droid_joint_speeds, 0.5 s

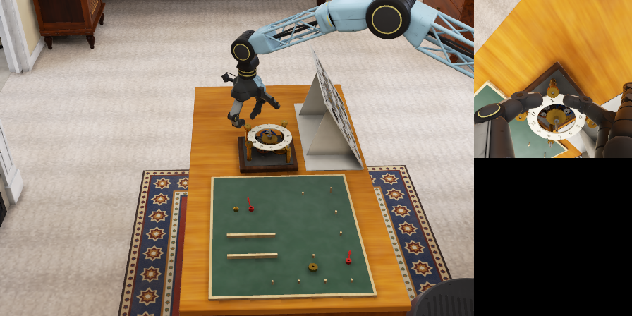R joints 13 65 0 55 0 61 105, 918 -210 116, 0 0 -100, -48 -88 0, 33, tips 0 -29 157, 30 124 157, 0 27 160, -30 125 157. Torso joints 606. Camera 600 1388 1205, 17 -78 -61, -98 -21 -1

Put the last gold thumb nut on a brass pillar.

[-0.03, -0.18, 0.07, 0.21, -0.06, -0.04, -0.28, 0.77, 0.000, -0.002, 0.000, 0.000, 0.000, 0.000, 0.000, 0.002, 0.000, 0.000, 0.000, 0.000, 0.000]
